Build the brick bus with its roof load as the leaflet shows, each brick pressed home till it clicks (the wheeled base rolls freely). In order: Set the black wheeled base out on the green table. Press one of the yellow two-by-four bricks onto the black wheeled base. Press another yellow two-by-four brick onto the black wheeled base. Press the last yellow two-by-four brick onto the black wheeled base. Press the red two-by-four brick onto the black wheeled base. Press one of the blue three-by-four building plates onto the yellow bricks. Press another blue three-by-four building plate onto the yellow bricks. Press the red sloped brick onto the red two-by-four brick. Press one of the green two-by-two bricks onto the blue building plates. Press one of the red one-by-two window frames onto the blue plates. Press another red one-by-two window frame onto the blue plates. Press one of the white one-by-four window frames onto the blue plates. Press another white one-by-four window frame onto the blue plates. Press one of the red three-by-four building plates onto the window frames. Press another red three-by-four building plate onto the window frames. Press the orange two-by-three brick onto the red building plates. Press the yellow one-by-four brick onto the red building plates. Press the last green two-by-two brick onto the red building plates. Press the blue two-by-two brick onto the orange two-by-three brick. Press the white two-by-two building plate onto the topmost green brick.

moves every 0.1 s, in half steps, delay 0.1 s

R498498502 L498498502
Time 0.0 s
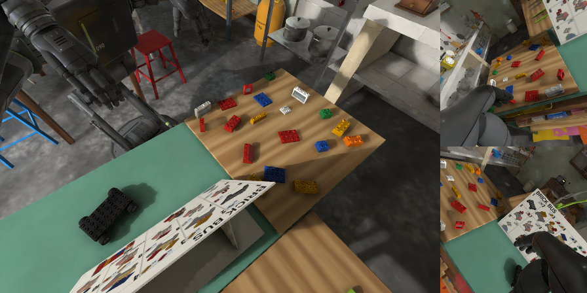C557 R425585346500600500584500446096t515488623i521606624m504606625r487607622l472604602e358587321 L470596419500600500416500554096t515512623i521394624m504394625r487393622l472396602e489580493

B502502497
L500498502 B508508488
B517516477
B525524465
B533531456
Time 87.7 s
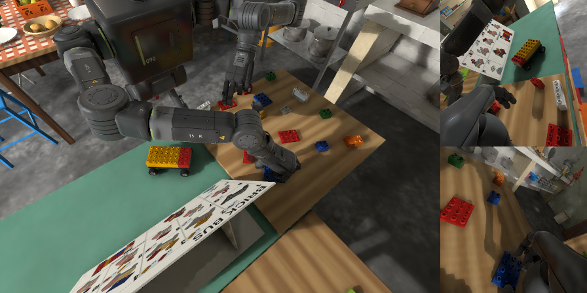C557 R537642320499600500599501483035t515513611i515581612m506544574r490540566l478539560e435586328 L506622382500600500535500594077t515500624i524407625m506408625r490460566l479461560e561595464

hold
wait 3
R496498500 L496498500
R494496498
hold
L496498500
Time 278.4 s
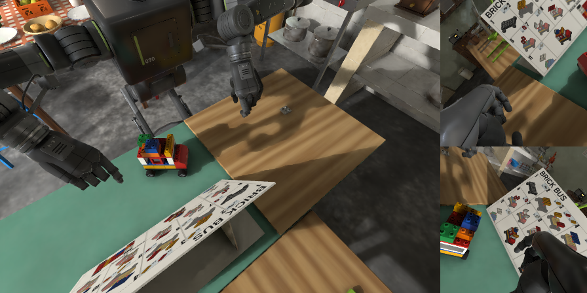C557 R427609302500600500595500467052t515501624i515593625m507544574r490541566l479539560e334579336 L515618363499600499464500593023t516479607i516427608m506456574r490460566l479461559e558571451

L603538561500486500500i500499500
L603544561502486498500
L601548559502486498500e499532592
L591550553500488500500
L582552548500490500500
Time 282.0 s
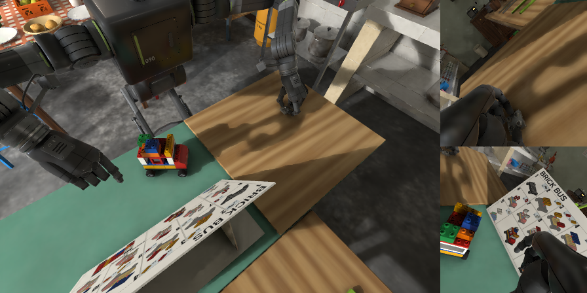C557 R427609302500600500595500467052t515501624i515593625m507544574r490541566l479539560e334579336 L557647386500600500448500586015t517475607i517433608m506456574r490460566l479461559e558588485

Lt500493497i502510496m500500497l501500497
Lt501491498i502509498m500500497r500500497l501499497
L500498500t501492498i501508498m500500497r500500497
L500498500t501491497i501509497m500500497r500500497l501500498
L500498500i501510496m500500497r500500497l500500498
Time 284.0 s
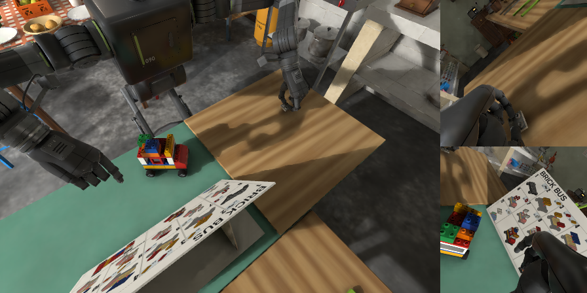C557 R428609302500600500595500467052t515501624i515593625m507544574r490541566l479539560e334579336 L557642386500600500448500586008t517471607i518439608m506455563r490457556l478458552e558587486

hold
L498480500
L492460498
L473446489500502500500e503474482
L449444477500506500500e508474470
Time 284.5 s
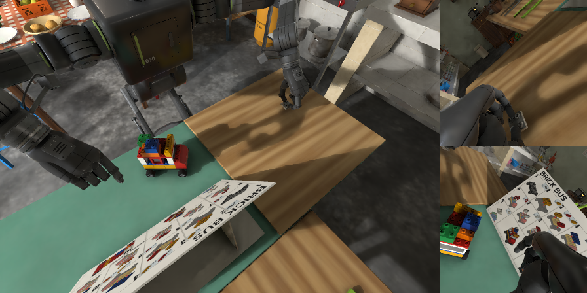C557 R428609302500600500595500467052t515501624i515593625m507544574r490541566l479539560e334579336 L556637386500600499448500586009t517471607i518439608m506455563r489457556l478458551e558585485

L424444466500508498500e511472450
L408452459500510498500e511472435
L398454453498514500500e508466422
L396464453500516500500e504464414
L394466452500516500500
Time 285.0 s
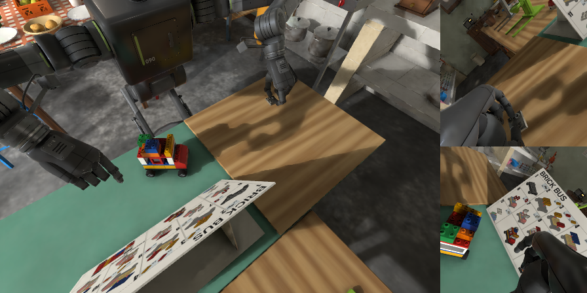C557 R427609302500600500595500467052t515501624i515593625m507544574r490541566l479539560e334579336 L534624376500600499457501590009t517471607i518439608m506455563r489457556l478458551e560577467

L394470452500516500500
L394472452498518500500
L394476452498518498500i501507496e479466401
L392478452498518498500e469466398
L392480452498518500500e463468402
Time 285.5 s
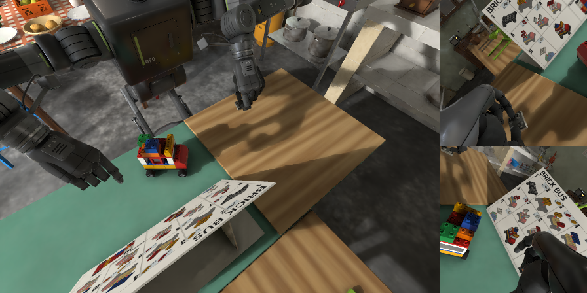C557 R428609302500600500595500467052t515501624i515593625m507544574r490541566l479539560e334579336 L507618363502600498471502596009t517471607i518439608m506455563r489457556l478458551e555568440

L394482452498518500500e455474404
L394482452496518500500e447478405
L392486454498516500500e443484407
L394486454498516500500e432480412
L392490452498516500500
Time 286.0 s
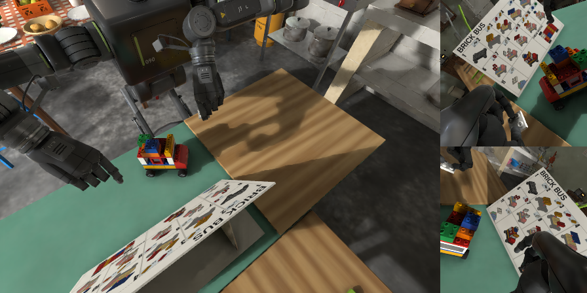C557 R427609302500600500595500467052t515501624i515593625m507544574r490541566l479539560e334579336 L478614350502600497486503599009t517471607i518440608m506455563r489457556l478458551e540562416

L394492454496514500500
L398496457498512500500
L404500457498512500500
L418504464e431502448
L431506470498504502500e440500461
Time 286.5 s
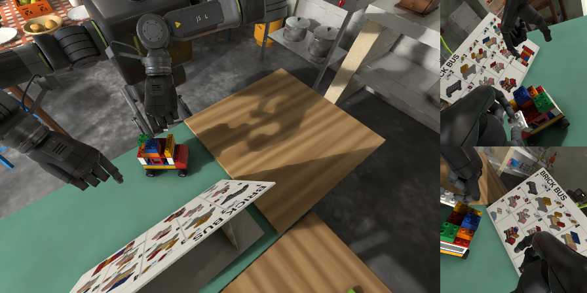C557 R427609302500600500595500467052t515501624i515593625m507544574r490541566l479539560e334579336 L452613338503600496498504600009t517471607i518440608m506455563r489457556l478458551e521561398

L449508479
L465508486498502500500
L484504495
hold
hold
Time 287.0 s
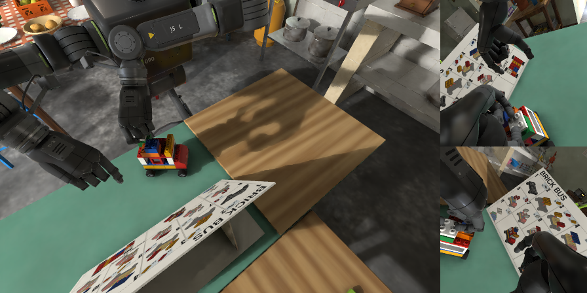C557 R427609302500600500595500467052t515501624i515593625m507544574r490541566l479539560e334579336 L442615333503600495500505600009t517471607i518440608m506455563r489457556l478458551e513562394

Lt499498498
L500498502
L500500502
L504502502504502498500i501506497
L506504502m500500501r500500501l501500501
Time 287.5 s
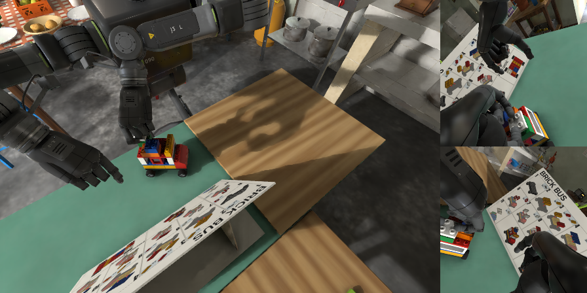C557 R427609302500600500595500467052t515501624i515593625m507544574r490541566l479539560e334579336 L442615333502600495500505600009t517471607i518440608m506455563r489457556l478458551e513562394

L506506502504502498500t499499498
L504504504r500501501
L502502504t500499499m500500501
Lt500498499i501505497
hold
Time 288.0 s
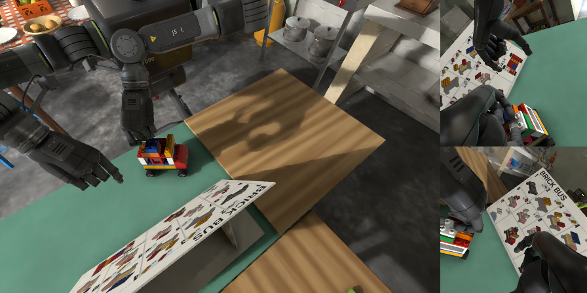C557 R427609302500600500595500467052t515501624i515593625m507544574r490541566l479539560e334579336 L443617333503600498501502600009t517472607i518440608m506455564r490458557l478458552e514563393

Lr500500501
hold
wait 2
L502496504
hold
hold
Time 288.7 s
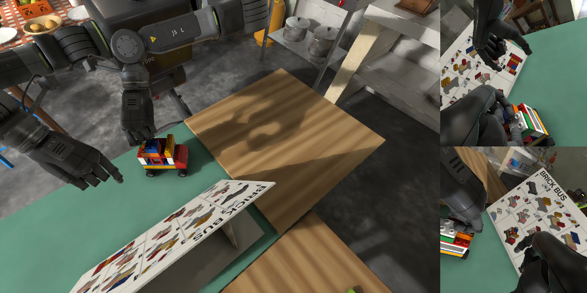C557 R427609302500600500595500467052t515501624i515593625m507544574r490541566l479539560e334579336 L443617333504600498501502600009t517472608i518440607m506455564r490458558l478458552e514563394

hold
L500498502506496498500
L500500500510494497500
L498500500508496498500
L500500502
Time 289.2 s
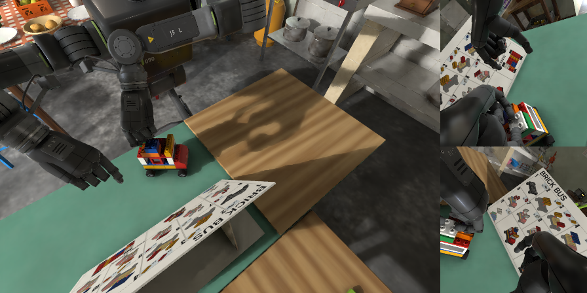C557 R427609302500600500595500467052t515501624i515593625m507544574r490541566l479539560e334579336 L443617333505600503498497600009t517472608i518441607m506455564r490458558l478458552e512563393

L502500504
L502502504
hold
L500504502
L500510502
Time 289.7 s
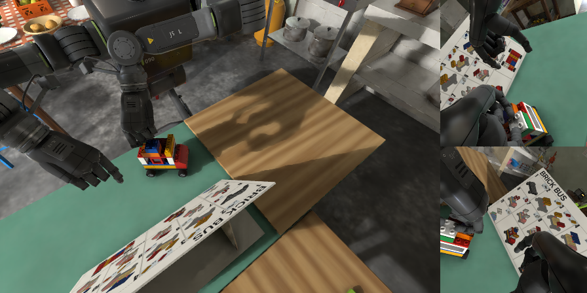C557 R427609302500600500595500468052t515501624i515593625m507544574r490541566l479539560e334579336 L443618333505600503498497600009t517472607i518440607m506455564r490458558l478458552e512563392

L500516502
L500520504
L502522502
L502518502
Lt501498498i501504500m500500501l500501501
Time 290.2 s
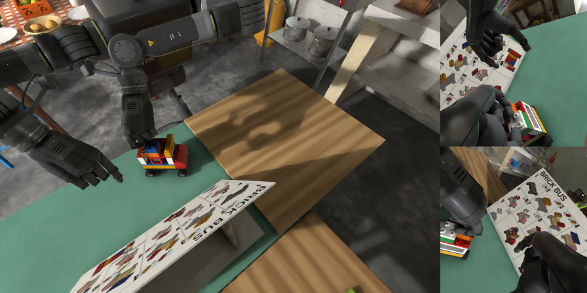C557 R427609303500600500595500467052t515501624i515593625m507544574r490541566l479539560e334579336 L442619333504600503498497600009t517472606i518440606m506455564r490458558l478458552e512564392

L502512502
L502508502
hold
L504506502
hold
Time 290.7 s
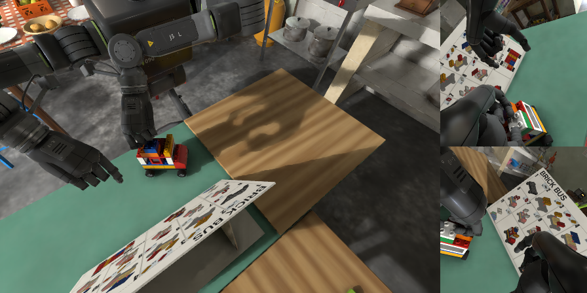C557 R427609302500600500595500467052t515501624i515593625m507544574r490541566l479539560e334579336 L442619333504600503498497600009t517472606i519440606m506455565r490458558l478459553e512564392

hold
hold
hold
L502504502t500499499i500502500
L502502502t499500500i500501500
L502500502t500501500i500499500
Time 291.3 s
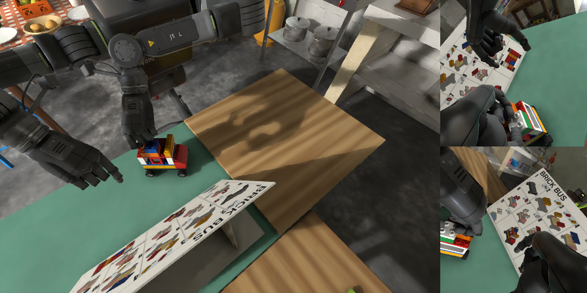C557 R427609302500600500595500467052t515501624i515593625m507544574r490541566l479539560e334579336 L443619333505600503498497600010t517472606i519440606m506455565r490458558l478459553e512564392

L500498502t500502500i500498500
L500496504t500503500i500497500
L500494504t500504500i500496500
L502492502t500505500i499491501m500501503r500501502l500500502
L502488502t499503500i498492501m500501505r500502503l500500503
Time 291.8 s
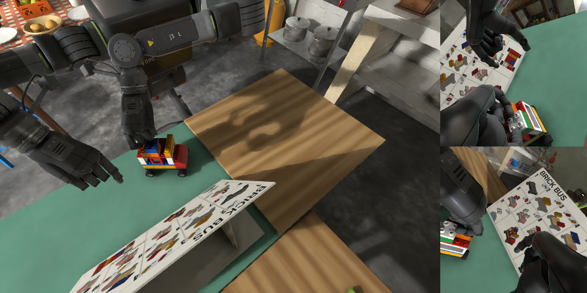C557 R427609302500600500595500467052t515501624i515593625m507544574r490541566l479539560e334579336 L443619333505600503498497600015t517476606i519436606m506455565r490458558l478459553e512564392

L502484502m500500506r500501503l500500503
L500482504m500500505l500500503e496486504
L500486504i500499501m500500504r500500502
Lr500500502
Lr500500502l501500501
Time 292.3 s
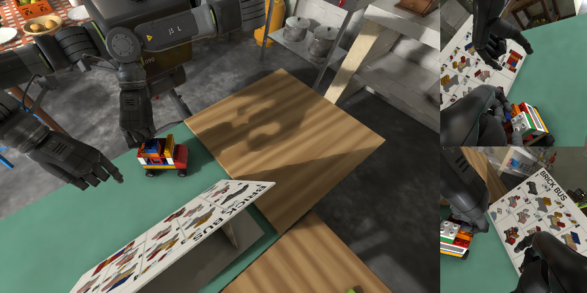C557 R427609302500600500595500468052t515501624i515593625m507544574r490541566l479539560e335579336 L443616333505600503498497600021t516478606i517429607m506456573r490459562l478460557e512562393

Lr500500502
Lr500500502
L500486502t500505500i499494499r500500502l500501501
L500464502t499511506i498489506
L502442506500498500500t499514513i498484515r500501501
L507430514500494500500t499515516i499483517l501500501e493448522
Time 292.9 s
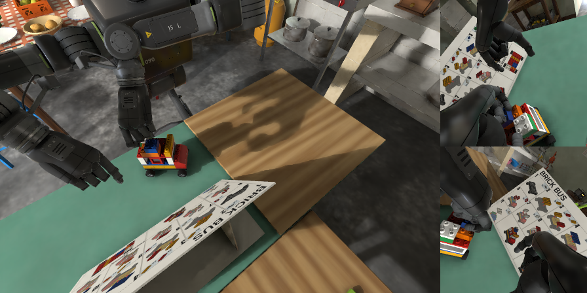C557 R427609302500600500595500467052t515501624i515593625m507544574r490541566l479539560e335579336 L443613333505600503498497600028t516483608i516423609m506456574r490459565l478460559e511560393

L518428533498488502500t501512512i500489510l501500501e502430538
L533430560498482502500e517424555
L548438585498474502500i500499500e535436564
L559448603498468504500t500502500e544448570
L562464609498466504500t499501500e544460570
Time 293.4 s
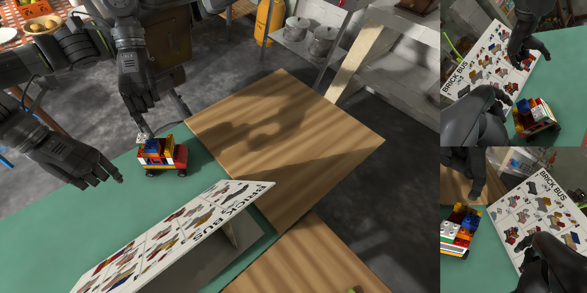C557 R427609302500600500595500467052t515501624i515593625m507544574r490541566l479539560e334579336 L449595344503600502485498599053t517499625i515406625m506456574r490460566l479461560e515544405

L561476607498466502500t498501500e544468570
L553486597498472502500e539476564
L546496582500480500500
L537502564500486500500
L526508545
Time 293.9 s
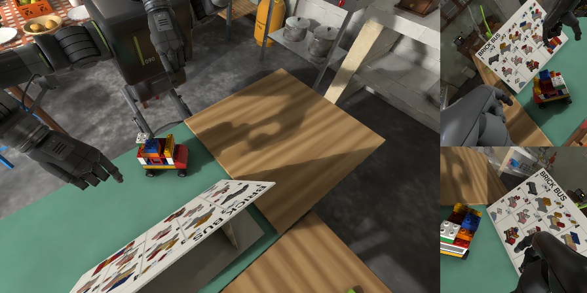C557 R427609302500600500595500467052t515501624i515593625m507544574r490541566l479539560e334579336 L464590371500600499459501591055t515501625i515406625m506456574r490460566l479461560e528537425

L517510529
hold
hold
hold
hold
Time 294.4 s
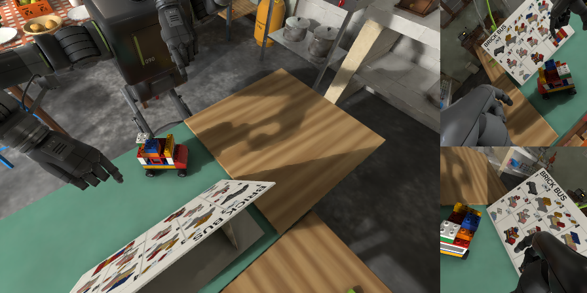C557 R427609302500600500595500467052t515501624i515593625m507544574r490541566l479539560e334579336 L467592375500600500458500591055t515501625i515406625m506456574r490460566l479461560e530537427

hold
hold
hold
hold
hold
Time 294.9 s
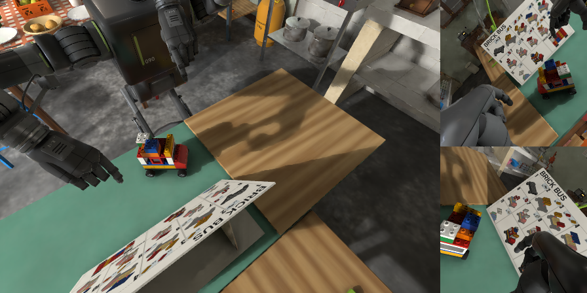C557 R427609302500600500595500467052t515501624i515593625m507544574r490541566l479539560e334579336 L467592375500600500458500591055t515501625i515406625m506456574r490460566l479461560e530537427

hold
hold
hold
hold
hold
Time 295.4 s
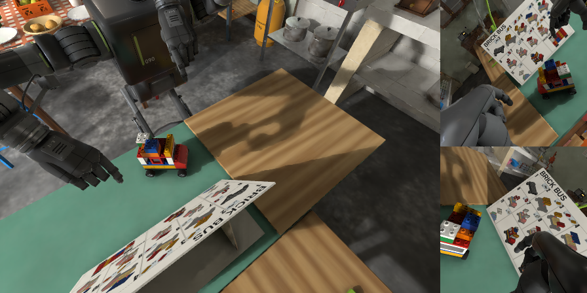C557 R427609302500600500595500467052t515501624i515593625m507544574r490541566l479539560e334579336 L467592375500600500458500591055t515501625i515406625m506456574r490460566l479461560e530537427

done
